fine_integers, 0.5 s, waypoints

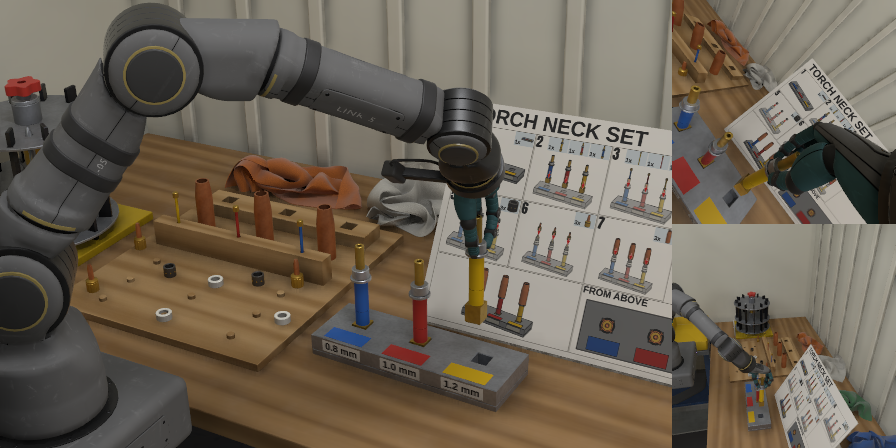R 453 -318 183, 0 1 -100, 99 13 0, 14, tips 11 28 105, 19 55 107, 3 53 105. Base. Camera -610 -789 792, 76 47 -45, 51 -86 -5
45345,-31804,18318,-20647,-23638,-65,1381,1105,2785,10505,1854,5507,10651,260,5344,10513,0,0,0

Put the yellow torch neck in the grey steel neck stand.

44727,-33047,14932,-20669,-23645,-21,5,1203,4066,10129,1785,4868,10468,316,4781,10296,16,16,-1
